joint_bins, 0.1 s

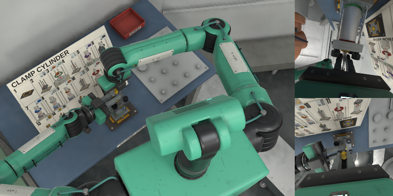R joints 74 18 -82 108 -104 97 76, 480 16 204, 0 1 -100, 21 -98 -1, 19. L joints 52 49 -90 115 -7 5 61, 481 17 157, 25 -94 -21, 97 26 0, 13. Torso joints 762. Base. Camera -90 230 1436, 36 -22 -91, -46 -89 4

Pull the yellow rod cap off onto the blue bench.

128 128 128 128 129 128 128 26 128 128 128 128 128 128 128 0 128 128 128 128
